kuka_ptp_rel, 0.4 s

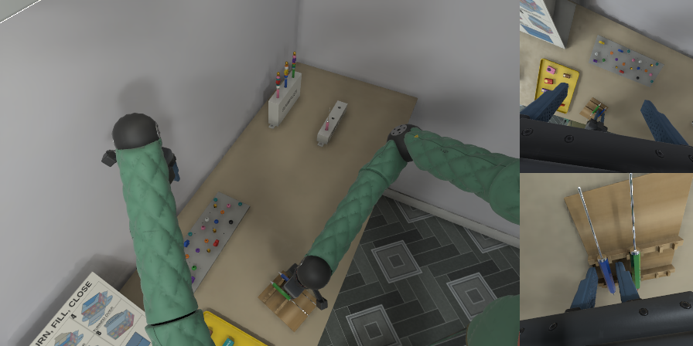R joints 41 49 -79 123 31 -87 99, 559 -189 24, 26 -12 -96, 41 91 0, 28. L joints 71 0 -51 70 56 -116 55, 888 -150 421, 0 0 -100, 0 -100 0, 110. Torso joints 835. Base. Camera 501 207 1123, 22 -56 -80, -94 -33 -2

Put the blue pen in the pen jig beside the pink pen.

R: PTP_REL {A1 0.01, A2 -0.09, A3 -0.10, A4 -0.03, A5 -0.39, A6 -0.23, A7 0.06}
R: GRIP(8.1)
